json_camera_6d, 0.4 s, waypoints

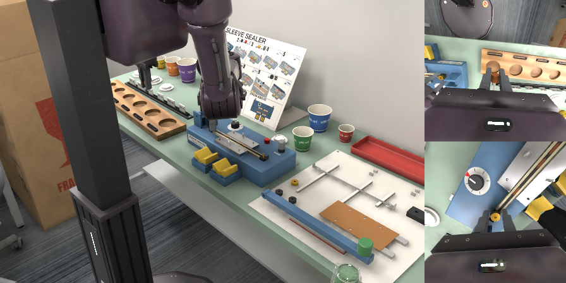R 5 -55 1429, 6 85 52, -13 52 -84, 29. L -223 -191 1465, 6 85 52, -64 -37 68, 17. Base. Camera 779, -6 -85 -52
{"right": {"position": [0.005, -0.055, 1.429], "rotation": [0.990, 0.016, -0.141, -0.129, 0.521, -0.844], "gripper": 0.029}, "left": {"position": [-0.223, -0.191, 1.465], "rotation": [-0.769, 0.368, -0.523, -0.637, -0.367, 0.678], "gripper": 0.017}, "base": [0.000, 0.000, 0.000]}

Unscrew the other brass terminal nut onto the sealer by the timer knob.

{"right": {"position": [0.003, -0.054, 1.428], "rotation": [0.769, 0.294, -0.567, -0.636, 0.435, -0.638], "gripper": 0.029}, "left": {"position": [-0.223, -0.191, 1.465], "rotation": [-0.762, 0.376, -0.527, -0.645, -0.367, 0.670], "gripper": 0.000}, "base": [0.000, 0.000, 0.000]}
